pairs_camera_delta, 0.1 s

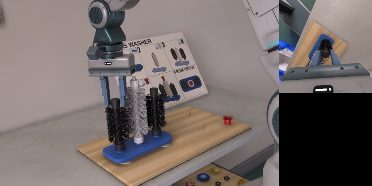R -63 22 826, 7 95 29, -97 -1 26, 33. Camera 434, -7 -95 -29

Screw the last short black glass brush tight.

position x=+0 y=+0 z=+0 grip=-6
